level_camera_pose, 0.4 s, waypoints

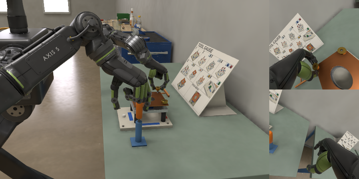R -4 270 555, 1 100 0, 99 -1 -12, 41, tips 15 9 124, 15 85 126, 7 44 74, -10 40 66, -22 39 60. L 114 390 1001, 1 100 4, -99 2 -15, 21, tips 13 -28 124, 24 -64 125, 7 -64 125, -10 -42 56, -22 -41 51. Base. Camera 517, 1 37 93, 100 -2 0
R499567389501600500599499488041t500500500i500500500m500500500r500500500l500500500 L528597500501600504401502485021t500500500i500500500m500500500r500500500l500500500 B500500500

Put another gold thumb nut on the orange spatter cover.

R499567389501600500599499488040t499500500 L528600500501600504401502485006t501489497i499504499m500505498r500500501l501501501
